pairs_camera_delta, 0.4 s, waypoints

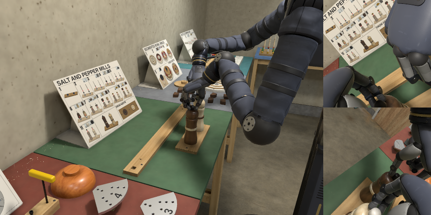R 166 -46 1141, -2 92 40, -16 39 -91, 11, tips 15 34 123, 24 60 125, 6 61 124, -10 40 63, -21 39 57. L 123 -3 1039, -2 92 39, 94 15 -30, 10, tips 16 -34 124, 24 -60 125, 6 -59 124, -10 -40 62, -21 -39 56. Base. Camera 579, 2 -92 -39

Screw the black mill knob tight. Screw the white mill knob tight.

R: position x=+0 y=+1 z=+0 rotation rx=-0.6 ry=+35.2 rz=+14.9 grip=-11 thumb thumb_x=+3 thumb_y=+24 thumb_z=-10 index index_x=-2 index_y=-13 index_z=-5 middle middle_x=+0 middle_y=-12 middle_z=-5 ring ring_x=+0 ring_y=+0 ring_z=-4 little little_x=+0 little_y=+0 little_z=-4 | L: position x=+0 y=+0 z=+0 rotation rx=-0.8 ry=+36.8 rz=+15.4 grip=-10 thumb thumb_x=+1 thumb_y=-17 thumb_z=-6 index index_x=-2 index_y=+11 index_z=-4 middle middle_x=+0 middle_y=+6 middle_z=-3 ring ring_x=+0 ring_y=+0 ring_z=-4 little little_x=+0 little_y=+0 little_z=-3 | base forward=+0 left=+0 turn_left=+0.0
